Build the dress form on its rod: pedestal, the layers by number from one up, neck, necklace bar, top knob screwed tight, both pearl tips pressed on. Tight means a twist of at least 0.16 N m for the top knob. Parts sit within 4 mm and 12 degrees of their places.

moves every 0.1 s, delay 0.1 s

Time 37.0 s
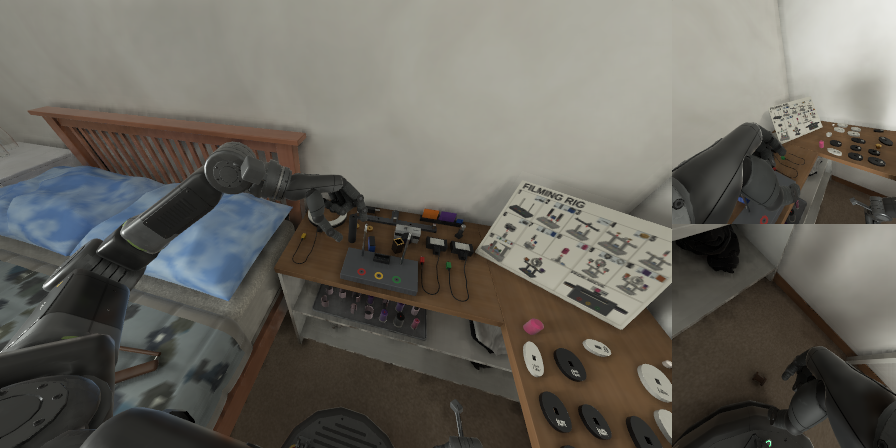C541 R587751256461592508590540483028t515518624i515576625m506544574r491540566l479539560e563634213 L507570329554579471422534447029t515483625i515423625m506457575r490460566l479461560e400579308 E515542

R500506484
hold
hold
hold
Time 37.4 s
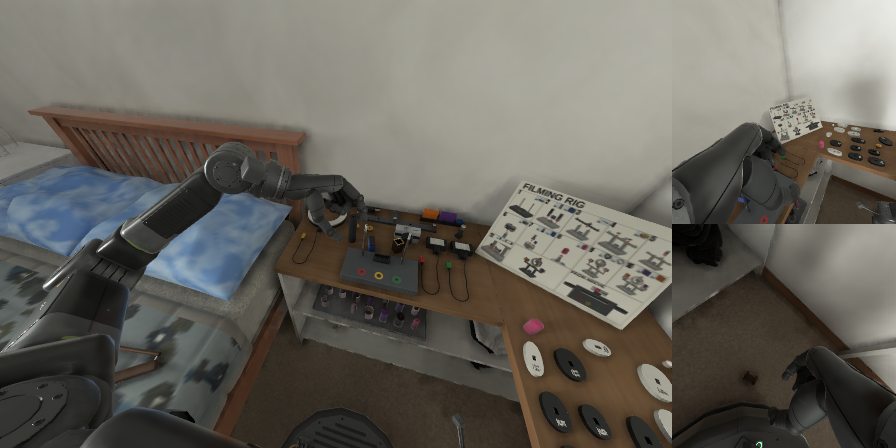C541 R587753252463592509590538481028t515518624i515576625m506544574r491540566l479539560e563634213 L507570329554579471422534447029t515483625i515423625m506457575r490460566l479461560e400579308 E515542

hold
hold
R499500501
hold
R500499501
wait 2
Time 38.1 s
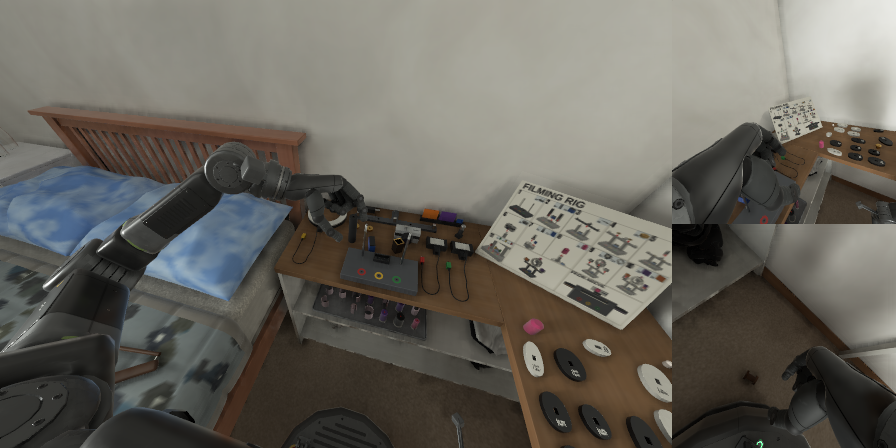C541 R586753253463592509590538481028t515518624i515576625m506544574r491540566l479539560e563634213 L507570329554579471422534447029t515483625i515423625m506457575r490460566l479461560e400579308 E515542

hold
R500500500 L513490503501497503500
L526481506503493506500
L540471509504489509500
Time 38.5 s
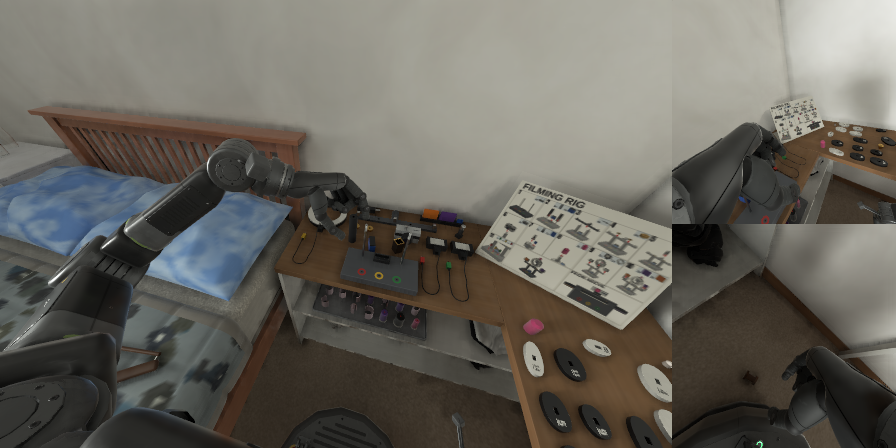C541 R587752252463592509590538481028t515518624i515576625m506544574r491540566l479539560e563634213 L512566330552581474423532445029t515483625i515423625m506457575r490460566l479461560e405576313 E515542

L547468511504487512500
L551465512505486513500
L551465511505486513500
L549466508504487513500
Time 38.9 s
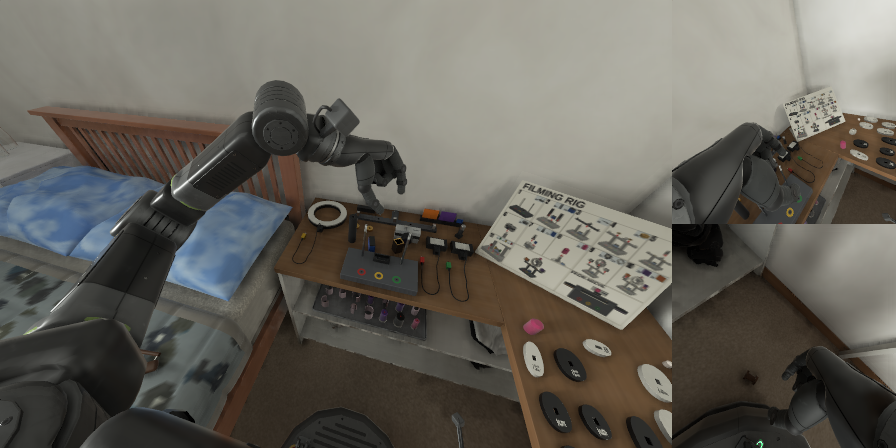C541 R586753252463592508590538481028t515518624i515576625m506544574r491540566l479539560e562634213 L529554335541590487430523433029t515483625i515423625m506457575r490460566l479461560e428560327 E515542

L548466506503487512500
L539472506503489510500
L528481506502492507500
L514490504502496504500
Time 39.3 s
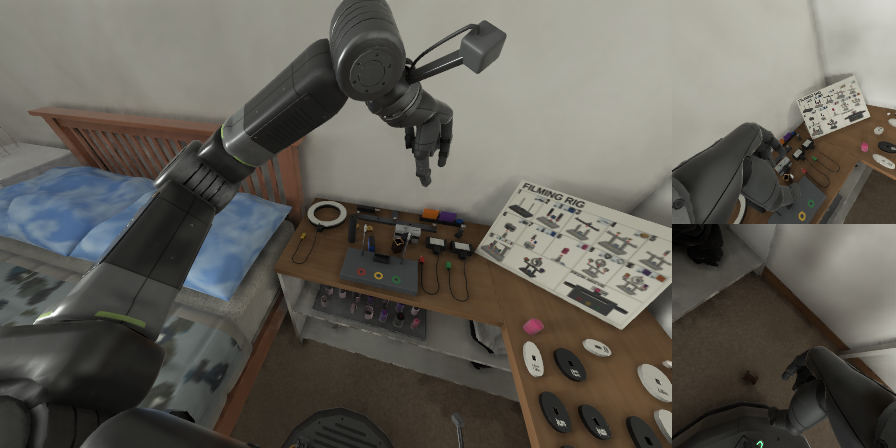C541 R586753252462592509590538481028t515518624i515576625m506544574r491540566l479539560e562634213 L545543338529596496437516424029t515483625i515423625m506457575r490460566l479461560e450543330 E515542

hold
hold
hold
hold
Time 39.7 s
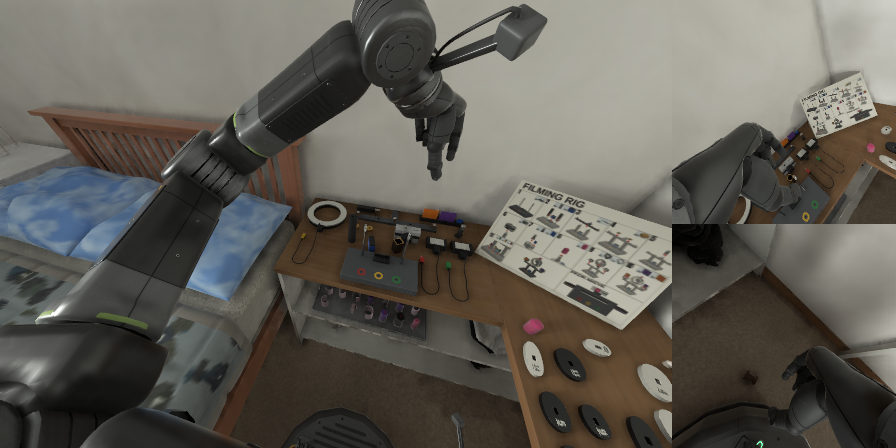C541 R586753252463592509590538481028t515518624i515576625m506544574r491540566l479539560e562634213 L546542338528596497438516423029t515483625i515423625m506457575r490460566l479461560e452542330 E515542

L500499500
R500500500e496501502
R500504500e493505503 L499504501e503508501
R499511499e491512503 L498512501499500500500e506521502
R500519498e492520504 L499521502e509533504
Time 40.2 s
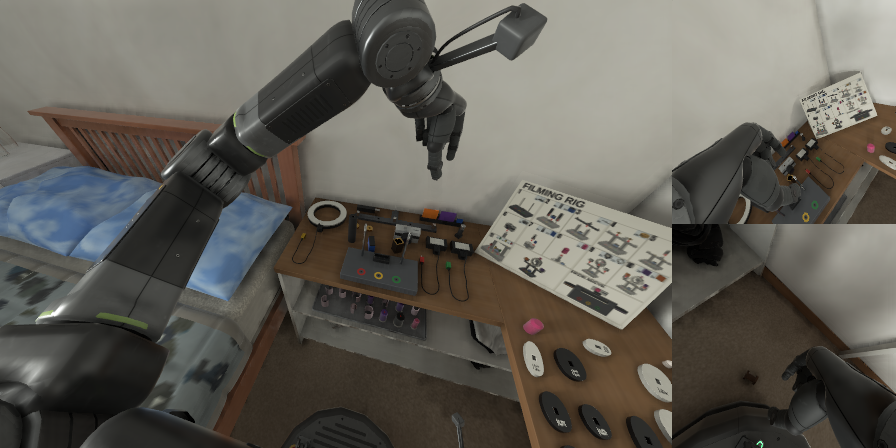C541 R586753252462592509590539481028t515518624i515576625m506544574r491540566l479539560e560634214 L546542338528596497438515423029t515483625i515423625m506457575r490460566l479461560e453543330 E515541

R499526499499500500500e494523509 L500526502e509538504
R500528500e496524511 L500528501e508538504
R499524500e495524505 L500525500e507533504
R500522499e495523501 L499522500e507530504
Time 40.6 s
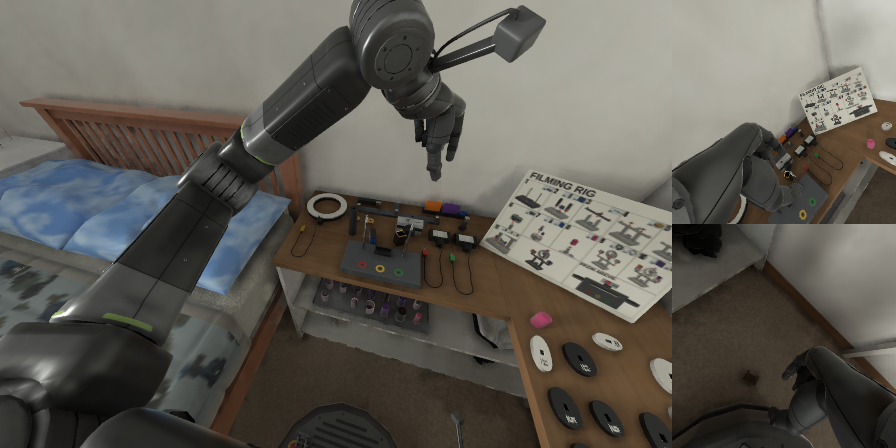C542 R585754249462592508590539481028t515518624i515576625m506544574r491540566l479539560e557635215 L545544336528596496438515423029t515483625i515423625m506457575r490460566l479461560e455550329 E515542

R500522499e495523501 L499522500e507530505
R500521500e494524501 L499522500e508530505
R500520501e492523501 L500521500e509529505
R500518501e490523500 L500518499e510527505
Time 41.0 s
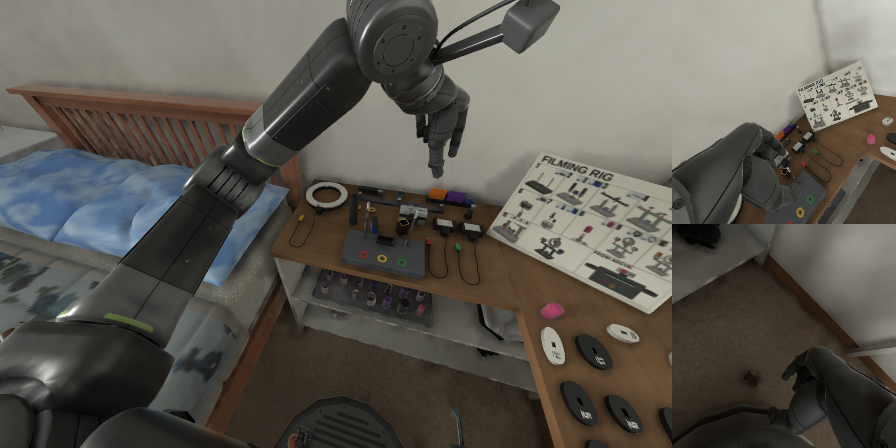C544 R584753246462592508590539480028t515518624i515576625m506544574r491540566l479539560e554635212 L544543333528596496438515423029t515483625i515423625m506457575r490460566l479461560e457552328 E515542

R501513502e487521497 L499512498e511522505
R500505502e489512498 L499503498e509513503
R500500501501500499500
hold
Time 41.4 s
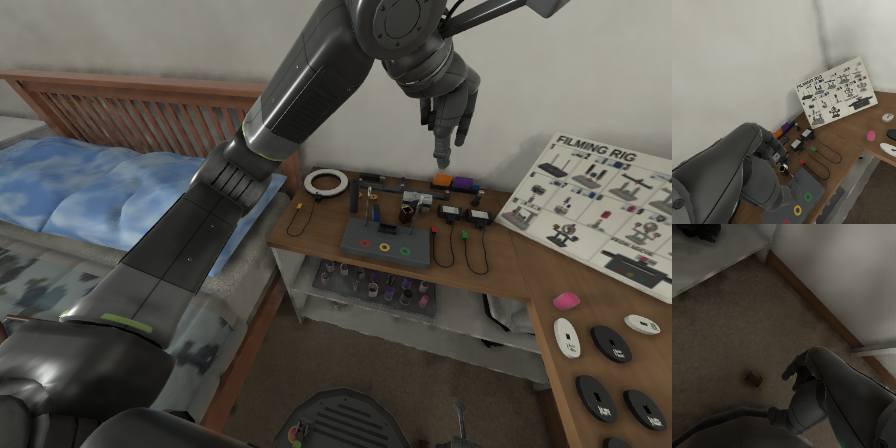C545 R584750243462592508590538480028t515518624i515576625m506544574r491540566l479539560e549632207 L543539329528596496438515423029t515483625i515423625m506457575r490460566l479461560e459550325 E515542

hold
hold
hold
R500502499 L499502501
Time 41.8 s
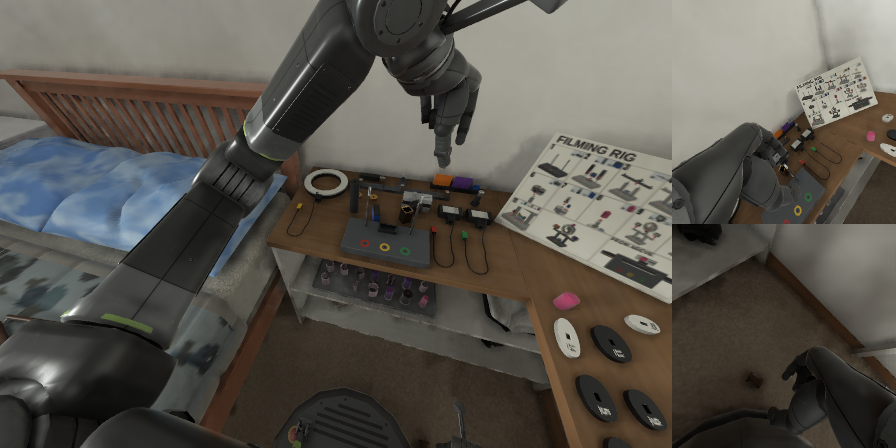C545 R584750243463593509591538481028t515518624i515576625m506544574r491540566l479539560e550633208 L543540329528596496438515423029t515483625i515423625m506457575r490460566l479461560e459551326 E515542

R500505499e505505498 L499506501e502508501
R499510498499500500500e507511494 L500511501e505515503
R499516498e507517492 L500517501e507522505
R500521498e507522494 L500521501e507526506
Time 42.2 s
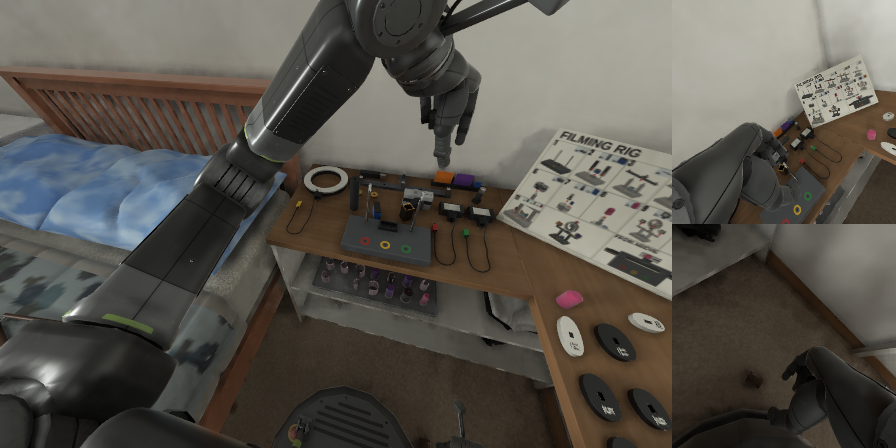C546 R583750240463593508591538481028t515518624i515576625m506544574r491540566l479539560e551631204 L543540327528596496438515423029t515483625i515423625m506457575r490460566l479461560e460551324 E515541

R499525499e505524499 L500526501e506529507
R499528498e504525505 L500530501e505532508
R500526499500500500500e502524505 L500527501499500500500e505530508
R500523499e500523501 L499524501e506527508
